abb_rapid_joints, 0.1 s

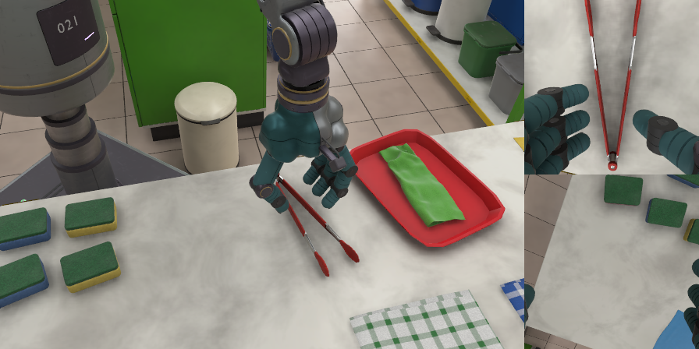R joints 43 26 3 97 -23 46 -96, 522 -663 277, 0 0 -100, 34 94 0, 202, tips 0 -119 232, 37 116 235, 0 116 235, -37 116 235. L joints -20 78 -12 62 -12 44 85, 823 -68 61, 4 1 -100, -51 -86 -3, 57, tips 0 43 231, 37 -42 234, 0 -42 234, -37 -43 234. Torso joints 236. Camera 1102 -657 797, -37 58 -72, 85 53 0
T_ROB_R: MoveAbsJ [43.0,26.0,3.1,97.2,-23.1,45.7,-96.0], vmax, fine, tool0;
T_ROB_R: g_MoveTo 201.7;
T_ROB_R: Set_thumb [0.0,-119.1,232.0];
T_ROB_R: Set_index [36.8,116.4,234.7];
T_ROB_R: Set_middle [0.0,116.4,234.7];
T_ROB_R: Set_ring [-36.8,116.4,234.7];
T_ROB_L: MoveAbsJ [-20.0,78.2,-11.9,61.8,-12.0,44.4,85.2], vmax, fine, tool0;
T_ROB_L: g_MoveTo 56.5;
T_ROB_L: Set_thumb [0.0,43.0,230.8];
T_ROB_L: Set_index [36.8,-41.6,234.1];
T_ROB_L: Set_middle [0.0,-41.8,234.0];
T_ROB_L: Set_ring [-36.8,-42.7,233.8];
Set_torso [236.1];

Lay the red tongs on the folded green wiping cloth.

T_ROB_R: Set_thumb [0.0,-119.0,232.1];
T_ROB_R: Set_index [36.8,116.3,234.7];
T_ROB_R: Set_middle [0.0,116.3,234.7];
T_ROB_R: Set_ring [-36.8,116.3,234.7];
T_ROB_L: MoveAbsJ [-19.5,80.0,-12.1,60.7,-12.0,43.6,85.3], vmax, fine, tool0;
T_ROB_L: g_MoveTo 58.8;
T_ROB_L: Set_thumb [0.0,45.4,231.6];
T_ROB_L: Set_index [36.9,-42.1,234.3];
T_ROB_L: Set_middle [0.0,-41.9,234.2];
T_ROB_L: Set_ring [-36.9,-42.7,233.9];
